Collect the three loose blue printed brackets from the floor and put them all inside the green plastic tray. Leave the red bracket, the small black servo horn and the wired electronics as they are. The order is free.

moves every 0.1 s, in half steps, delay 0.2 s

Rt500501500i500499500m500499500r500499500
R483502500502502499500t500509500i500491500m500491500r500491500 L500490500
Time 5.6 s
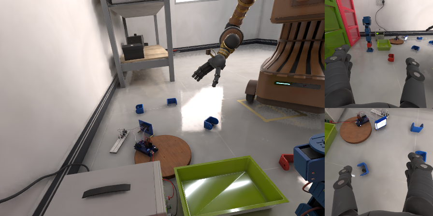C528 R550568446437573473459498591126t500425645i523574647m500574647r477574647e618513541 L684567330401507488488510599126t500576645i523426647m500426647r477426647e780508392

R454508500502504496500t500512500i500488500m500488500r500488500 L500474500
R429516503501506494500t500511500i500489500m500489500r500489500 L500458500
R412520507502510492500t500509499i500490499m500490499r500490499 L499448498
R405520514503512491500t500507499i500489499m500489499r500489499 L499444498
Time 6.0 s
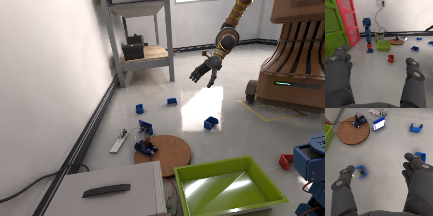C528 R541570447438575475461499592109t500435646i523562647m500562647r477562647e604512541 L684562330401507488489510599126t500576645i523426647m500426647r477426647e783503389

R404520523505512489500t500506500i500489500m500489500r500489500 L499442498
R410524535505512489500t500506500i500488500m500488500r500488500 L500446500
R418530550505514489500t500507500i500487500m500487500r500487500 L501454502
R428534562505514489500t500508500i500488500m500488500r500488500 L501470502
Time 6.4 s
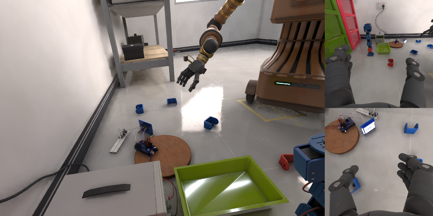C528 R518577453443581484471498596088t500443645i523548647m500548647r477548647e582504538 L683548330401508488489510599126t500576645i523426647m500426647r477426647e790487378

R441534573505514489500t500509500i500488500m500488500r500488500 L500488500
R458534583505516489500t500510500i500488500m500488500r500488500
R469538589505516489500t500510500i500488500m500488500r500488500
R480544591506514491500t500511500i500488500m500488500r500488500
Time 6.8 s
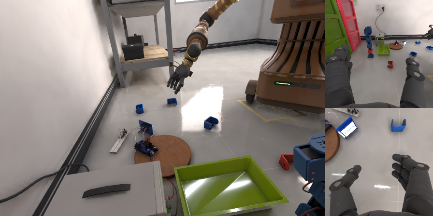C528 R507584468448585492481497598068t500450645i523536647m500536647r477536647e572494539 L683546330401507488489510599126t500576645i523426647m500426647r477426647e791481373

R492544591506512491500t500510500i500489500m500489500r500489500
R500546588506512491500t500511500i500495500m500495500r500495500
R505552581504512492500t500512500i500495500m500495500r500495500
R508552565504510495500t500512499
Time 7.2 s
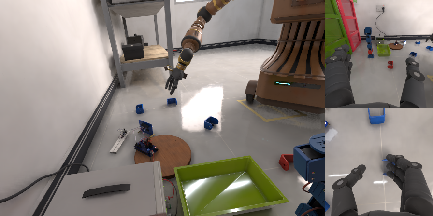C528 R505595490455589502492494599043t500463645i523523647m500523647r477523647e571489542 L684546330401507488489510599126t500576645i523426647m500426647r477426647e791481373

R506546544504508495500t500513499i500498500m500498500r500498500
R503530522503506498500t500504499i500497500m500497500r500497500
R502512506t500509497i500494498m500494498r500494498
R501500502t500501500i500499500m500499500r500499500
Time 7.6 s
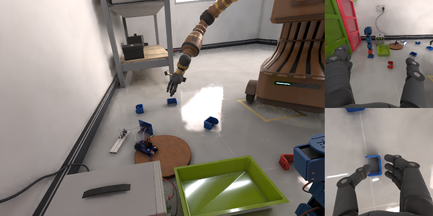C528 R506604498457590506497492600030t500474645i523521647m500521647r477521647e576495541 L683546330401507488489510599126t500576645i523426647m500426647r477426647e791481373

Rt500507498i500498499m500498499r500498499
R500500500t500501501i500503501m500503501r500503501
R497512502t500502500i500501500m500501500r500501500
R493532505t500499502i500503501m500503501r500503501
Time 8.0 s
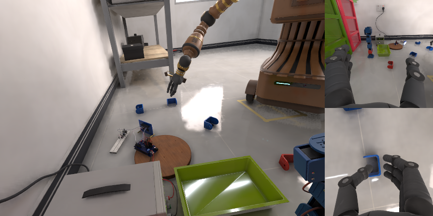C528 R506604499457590506497492600022t500478644i523518646m500518646r477518646e577496541 L684546330401507488489510599126t500576645i523426647m500426647r477426647e791481373

R492542503499500498500
R496540501t500499501i500500501m500500501r500500501
R499532498t500505500i500495500m500495500r500495500
R502526499
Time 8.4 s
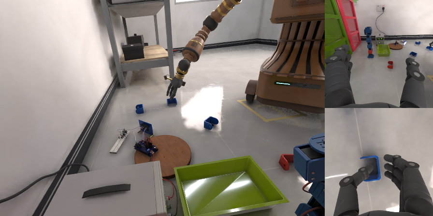C528 R505613499458591506497492600026t500477645i523520647m500520647r477520647e581504537 L684546330401507488489510599126t500576645i523426647m500426647r477426647e791481373

R502518499t500505500i500494500m500494500r500494500
Rt500505500i500495500m500495500r500495500
Rt500503500i500499500m500499500r500499500
Rt500506498i500497499m500497499r500497499
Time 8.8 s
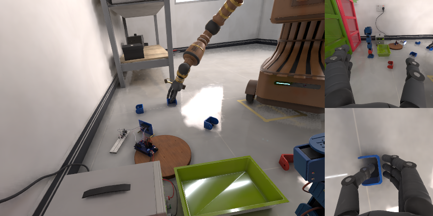C528 R505616499458590506497492600013t500483645i523514647m500514647r477514647e583509534 L684546330401507488489510599126t500576645i523426647m500426647r477426647e791481373

Rt500504500i500495500m500495500r500495500
Rt500505500
Ri500495500m500495500r500495500
Rt500504501i500495500m500495500r500494500
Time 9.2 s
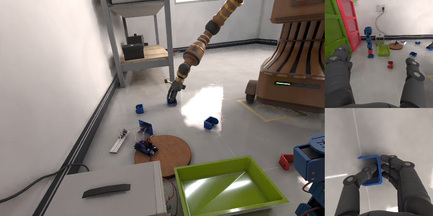C528 R505616499458590506497492600005t500487645i523510647m500510647r477510647e583509535 L684546330401507488489510599126t500576645i523426647m500426647r477426647e791481373

Rt500504500i500495500m500495500
Rt500507497i500496498m500496498r500497498
Rt500516492i500492496m500493496r500493496
Rt500523486i500489494m500489494r500489494
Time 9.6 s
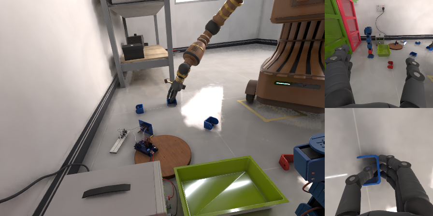C528 R505616499458590506497492600001t500488646i523507647m500507647r477507647e583508535 L684546330401507488489510599126t500576645i523426647m500426647r477426647e791481373

hold
Rt500522487i500488494m500487494r500487494
Rt500521488
hold
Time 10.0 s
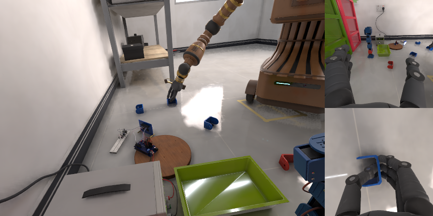C528 R505616499458590506497492600000t500490644i523507646m500507646r477507646e583509535 L683546330401507488489510599126t500576645i523426647m500426647r477426647e791481373

hold
R500482500
R500454500500498500500
R500428493500494500500
R499412481501488497500
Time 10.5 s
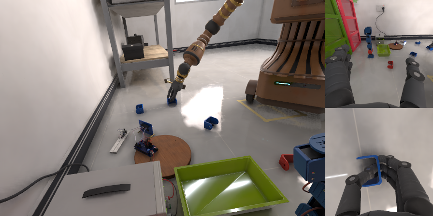C528 R505611499458590506496492600000t500490644i523507646m500507646r477507646e581504538 L683546330401507488489510599126t500576645i523426647m500426647r477426647e791481373

R504414461501484497500
R506426438501484497500
R505446419499484496500
R505462405499482496500
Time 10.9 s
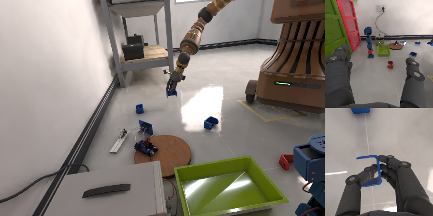C528 R505595493458591502487492599000t500490644i523507646m500507646r477507646e568484542 L684546330401507488489510599126t500576645i523426647m500426647r477426647e791481373

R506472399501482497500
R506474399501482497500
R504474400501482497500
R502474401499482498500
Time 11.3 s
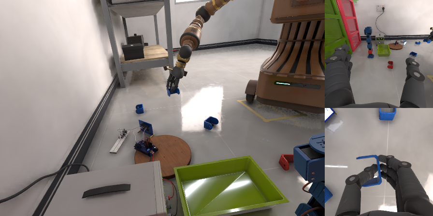C528 R507586469461592496472492596000t500491644i523507646m500507646r477507646e570495537 L684546330401507488489510599126t500576645i523426647m500426647r477426647e791481373

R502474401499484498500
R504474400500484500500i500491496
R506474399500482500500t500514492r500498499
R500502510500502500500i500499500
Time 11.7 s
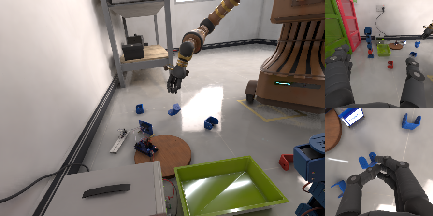C528 R507581449463592492462493592000t500497641i523497641m500509647r477496641e574513523 L684546330401507488489510599126t500576645i523426647m500426647r477426647e791481373

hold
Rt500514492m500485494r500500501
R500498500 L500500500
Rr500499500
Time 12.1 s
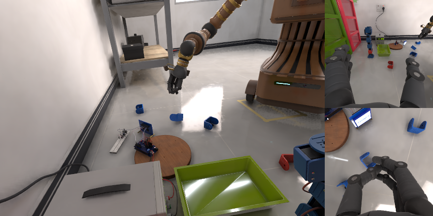C528 R507581448463592492461492592000t500498641i523495641m500509647r477496641e574512524 L683546330401507488489510599126t500576645i523426647m500426647r477426647e791481373

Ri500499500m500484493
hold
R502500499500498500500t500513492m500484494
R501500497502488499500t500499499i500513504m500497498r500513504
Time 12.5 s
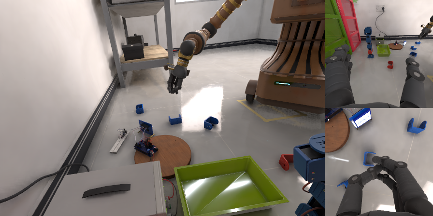C528 R507580448463592492461492592000t500499641i523495641m500510647r477495641e574512524 L683546330401507488489510599126t500576645i523426647m500426647r477426647e791481373

R499498496503480498500t500476506i500532508m500520502r500536508
R497494495503476498500t500453505i500554506m500535501r500551506
R497494495502474496500t500456504m500540500r500541503
R497494495502470496500i500530499m500529498
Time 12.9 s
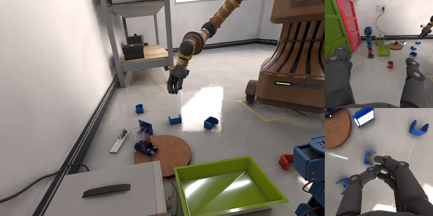C528 R507580447465593489449491586022t500483645i523520648m500523649r477522649e573511524 L683546330401507488488510599126t500576645i523426647m500426647r477426647e791481373

R498492494503466498500t500479498i500514498r500515498
R500490493503464498500t500488498
R498492494503464498500
R495494493503464498500 L497500499
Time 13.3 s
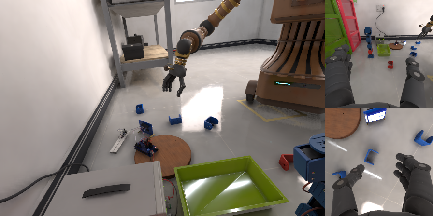C528 R507579445471594483429491570084t500450646i523550647m500551647r477549647e570507525 L684546331401507487488510599126t500576645i523426647m500426647r477426647e791481373

R495494493502462499500 L499500498
R497494492500462500500
R497492492500462500500
R497492492500462500500
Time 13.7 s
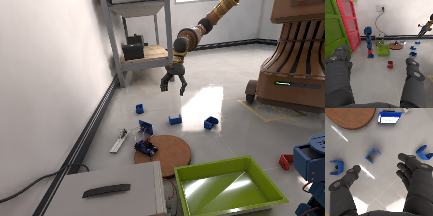C528 R506578443477595477412490546088t500446645i523551647m500552647r477552647e567504526 L683546330401507488489510599126t500576645i523426647m500426647r477426647e791482373

R497494492500464500500
R499494491498464501500
R500492493497462502500
R498492494497466502500
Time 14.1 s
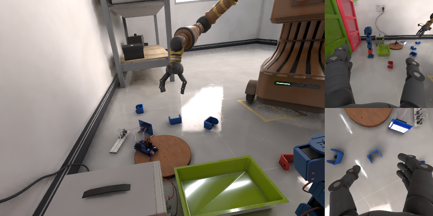C528 R506576442484595472403490523088t500446645i523551647m500552647r477552647e565503525 L684546330401507488489510599126t500576645i523426647m500426647r477426647e791481373

R497496495498470501500
R497498495498474501500
R498496494497478502500
R499496496497478502500
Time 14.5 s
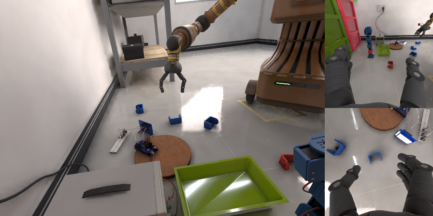C528 R505575440491594467401489496088t500446645i523551647m500552647r477552647e563502525 L684546330401507488489510599126t500576645i523426647m500426647r477426647e791481373

R499496496497480502500
R501498497498488501500
hold
hold
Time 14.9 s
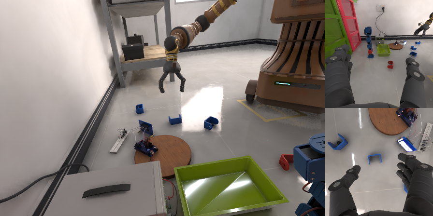C528 R505574439494593464402487483088t500446645i523551647m500552647r477552647e563501524 L684546330401507488489510599126t500576645i523426647m500426647r477426647e791481373

hold
R500502500 L500502500
R500512500e500514500 L500512500e500514500
R500526500e500528500 L500526500e501526497
R500540500e502540499 L500540500e499544503
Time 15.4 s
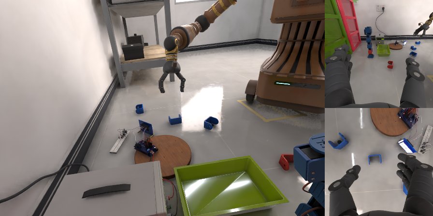C528 R505576439494593464402487482088t500446645i523551647m500552647r477552647e563503524 L684547330401507488488510599126t500576645i523426647m500426647r477426647e791483373

R500548500e505548497 L500550500e499560516
R500548500e503548498 L499550498e497558514
R499544498e502546496 L500544500e499546503
R501540497e501544497 L501540502e501538497
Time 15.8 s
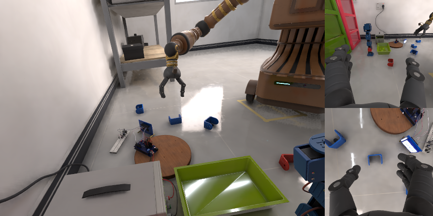C528 R506586439494593464402487483088t500446645i523551647m500552647r477552647e564513524 L683557330401507488488510599126t500576645i523426647m500426647r477426647e790494376

R501538497e500540500 L500538500e501536494
R500540500e500540500 L500538500e501538497
R499540503e500540500 L500540500e500540500
R501540502e501538502 L500540500e499542503
